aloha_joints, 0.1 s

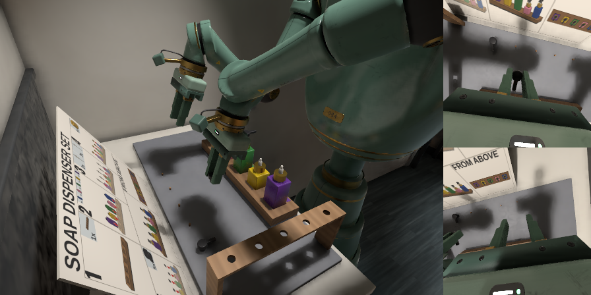R joints 24 1 -5 108 56 -142 61, 486 -219 190, 34 0 -94, 0 -100 0, 38. L joints 94 -1 -125 80 -117 64 -109, 478 -19 136, 26 0 -96, -1 -100 0, 20. Torso joints 473. Base. Camera 687 368 493, -42 -73 -54, -88 48 4
[1.635, -0.018, -2.179, 1.402, -2.048, 1.108, -1.903, 0.18, 0.416, 0.012, -0.082, 1.891, 0.983, -2.478, 1.057, 0.34, 0.473, 0.000, 0.000, 0.000]

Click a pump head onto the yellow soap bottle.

[1.703, -0.011, -2.173, 1.584, -2.100, 1.153, -1.761, 0.00, 0.416, 0.011, -0.082, 1.891, 0.983, -2.479, 1.057, 0.34, 0.473, 0.000, 0.000, 0.000]
